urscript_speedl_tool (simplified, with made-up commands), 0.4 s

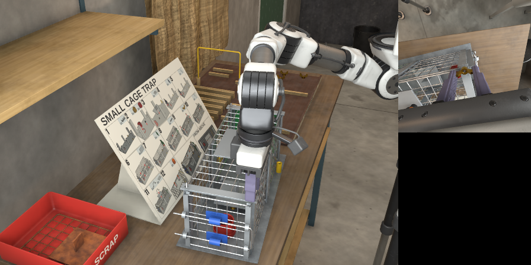R 96 550 696, 0 100 0, -31 0 -95, 31. Base. Camera 732, -1 51 86, 100 2 0

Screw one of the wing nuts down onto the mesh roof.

speedl(in_tool([0.000, 0.000, 0.000, 0.00, 0.00, 0.01]), a=5)
rq_move(156)
set_base([0.000, 0.000, 0.000])
